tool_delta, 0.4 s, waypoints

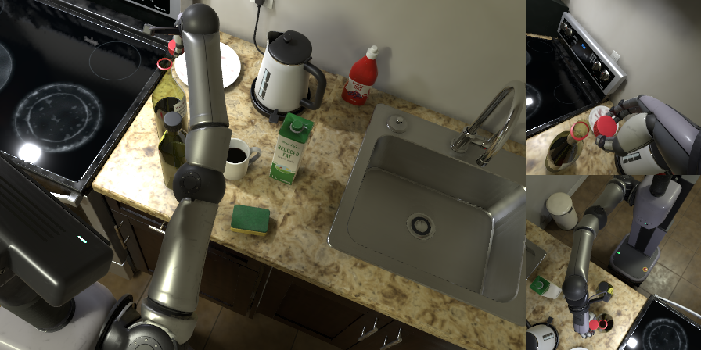R -108 823 753, -27 96 0, 3 1 100, 28, tips 13 18 104, 20 59 105, 5 58 105, -9 36 47. Camera 2091, 8 88 47, 100 -9 0

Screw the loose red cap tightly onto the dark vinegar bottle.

R524495525506499482485t501510498i499494499m500497499r500500500
